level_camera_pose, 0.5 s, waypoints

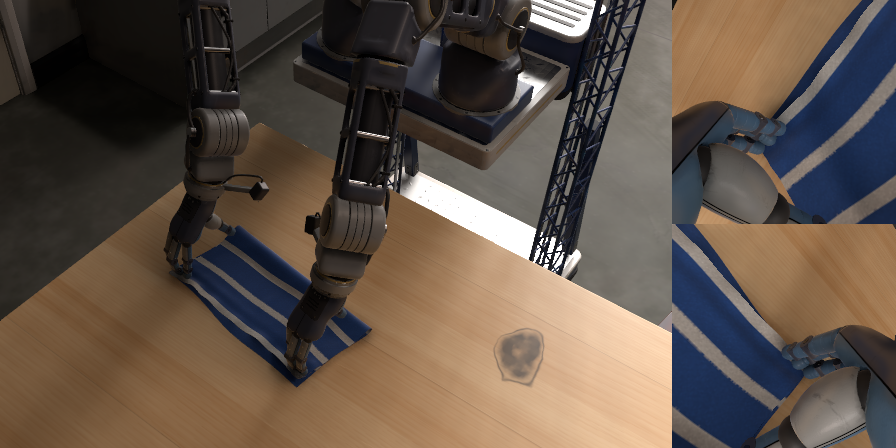R -192 1020 933, 18 97 18, -69 26 -68, 81, tips 13 -10 103, 18 88 105, 3 90 105, -11 90 102. L -13 1020 765, 19 96 19, 69 -27 67, 81, tips 13 11 103, 18 -88 105, 3 -90 105, -10 -90 102. Camera 1910, 1 72 70, 100 -1 0
R452755483518597518431526432081t500500500i500500500m500500500r500500500 L497755441519596519569473567081t500500500i500500500m500500500r500500500

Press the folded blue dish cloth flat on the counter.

R451756483518597518431526432081i500501500m500500501 L496756441519596519569474567081t500499500i500499500m500498500
